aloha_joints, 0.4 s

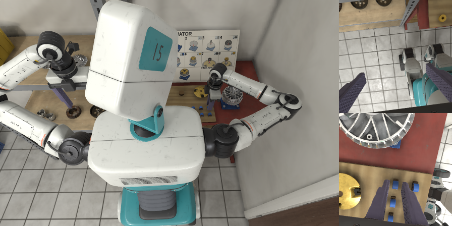R joints 79 66 -82 118 -95 90 -37, 395 -295 45, 0 0 -100, -100 3 0, 26. L joints 134 60 -77 125 -39 114 -101, 231 240 331, 0 0 -100, 0 -100 0, 128. Torso joints 306. Base. Camera -215 -67 912, 55 0 -83, -4 -100 -2
[2.341, 1.052, -1.352, 2.184, -0.674, 1.994, -1.756, 1.00, 1.373, 1.155, -1.430, 2.055, -1.661, 1.570, -0.644, 0.20, 0.306, 0.000, 0.000, 0.000]

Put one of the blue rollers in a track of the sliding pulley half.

[2.341, 1.052, -1.352, 2.184, -0.674, 1.994, -1.756, 1.00, 1.364, 1.152, -1.434, 2.053, -1.671, 1.560, -0.647, 0.20, 0.306, 0.000, 0.000, 0.000]
